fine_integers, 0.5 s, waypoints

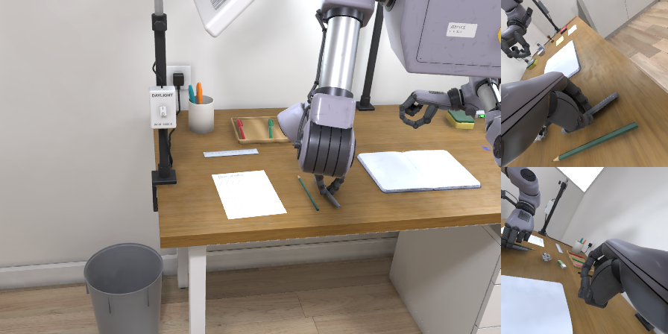R 365 -38 860, -1 55 -84, 25 81 53, 0, tips 15 39 108, 21 50 109, 5 44 68, -12 41 60, -27 39 55. L 146 188 758, 0 0 -100, -33 94 0, 7, tips 15 -34 124, 21 -56 125, 5 -57 125, -12 -42 59, -27 -39 54. Base. Camera -1018 391 1479, 87 0 -50, 3 -100 5
36464,-3827,85976,-3645,-29160,-8670,0,1510,3908,10758,2110,4965,10874,500,4398,6774,-1151,4096,6034,-2736,3870,5476,14551,18817,75767,-5230,30928,21,700,1498,-3444,12442,2126,-5639,12518,500,-5650,12533,-1162,-4199,5905,-2735,-3856,5379,0,0,0

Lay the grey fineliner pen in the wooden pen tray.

36463,-3826,85970,-3645,-29159,-8670,0,1556,3993,10683,2113,4806,10794,500,4397,6784,-1162,4077,6028,-2738,3867,5484,15053,19678,77795,-5231,30928,19,0,1526,-3958,12314,2131,-5391,12458,500,-5411,12441,-1152,-4202,5896,-2714,-3862,5371,-9,9,0
